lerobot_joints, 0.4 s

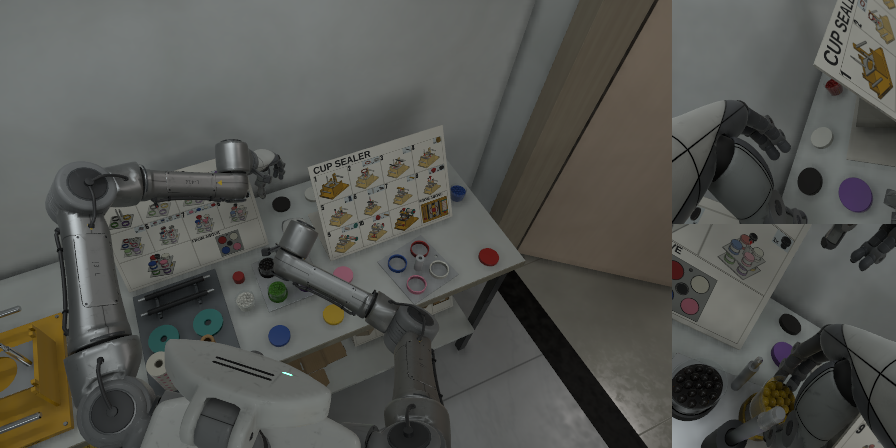R joints 54 12 -57 91 23 -81 54, 662 101 70, 0 0 -100, 94 35 0, 44, tips 14 20 134, 26 79 135, 7 80 135, -11 47 60. L joints 103 53 -116 95 70 -32 65, 778 179 204, 0 0 -100, -97 25 0, 65, tips 12 -10 134, 25 -91 135, 7 -91 135, -11 -43 71. Torso joints 653. Base. Camera -43 -146 1203, 58 10 -81, 16 -99 -1
{"right_j1.pos": 53.6, "right_j2.pos": 11.8, "right_j3.pos": -57.1, "right_j4.pos": 90.9, "right_j5.pos": 22.6, "right_j6.pos": -81.2, "right_j7.pos": 54.0, "right_grip.pos": 42, "right_thumb_x.pos": 13.5, "right_thumb_y.pos": 19.7, "right_thumb_z.pos": 134.0, "right_index_x.pos": 26.2, "right_index_y.pos": 79.4, "right_index_z.pos": 135.1, "right_middle_x.pos": 7.1, "right_middle_y.pos": 79.9, "right_middle_z.pos": 135.3, "right_ring_x.pos": -10.8, "right_ring_y.pos": 47.1, "right_ring_z.pos": 60.3, "left_j1.pos": 103.1, "left_j2.pos": 52.9, "left_j3.pos": -116.2, "left_j4.pos": 94.6, "left_j5.pos": 70.4, "left_j6.pos": -32.3, "left_j7.pos": 65.5, "left_grip.pos": 63, "left_thumb_x.pos": 11.9, "left_thumb_y.pos": -10.1, "left_thumb_z.pos": 134.0, "left_index_x.pos": 25.3, "left_index_y.pos": -91.2, "left_index_z.pos": 135.3, "left_middle_x.pos": 7.3, "left_middle_y.pos": -91.4, "left_middle_z.pos": 135.4, "left_ring_x.pos": -10.7, "left_ring_y.pos": -43.3, "left_ring_z.pos": 70.9, "t1.pos": 653.1, "forward.pos": 0.0, "left.pos": 0.0, "turn_left.pos": 0.0}

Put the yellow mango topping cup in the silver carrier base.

{"right_j1.pos": 53.5, "right_j2.pos": 12.0, "right_j3.pos": -57.0, "right_j4.pos": 91.0, "right_j5.pos": 22.7, "right_j6.pos": -81.2, "right_j7.pos": 53.8, "right_grip.pos": 28, "right_thumb_x.pos": 14.5, "right_thumb_y.pos": 31.4, "right_thumb_z.pos": 132.0, "right_index_x.pos": 25.1, "right_index_y.pos": 73.9, "right_index_z.pos": 134.1, "right_middle_x.pos": 6.9, "right_middle_y.pos": 74.1, "right_middle_z.pos": 133.5, "right_ring_x.pos": -10.8, "right_ring_y.pos": 47.2, "right_ring_z.pos": 60.3, "left_j1.pos": 103.1, "left_j2.pos": 52.9, "left_j3.pos": -116.1, "left_j4.pos": 94.8, "left_j5.pos": 70.1, "left_j6.pos": -32.4, "left_j7.pos": 65.8, "left_grip.pos": 63, "left_thumb_x.pos": 12.1, "left_thumb_y.pos": -10.3, "left_thumb_z.pos": 134.0, "left_index_x.pos": 25.3, "left_index_y.pos": -91.3, "left_index_z.pos": 135.3, "left_middle_x.pos": 7.2, "left_middle_y.pos": -91.6, "left_middle_z.pos": 135.4, "left_ring_x.pos": -10.7, "left_ring_y.pos": -43.7, "left_ring_z.pos": 70.2, "t1.pos": 653.2, "forward.pos": -0.2, "left.pos": 0.1, "turn_left.pos": 0.0}
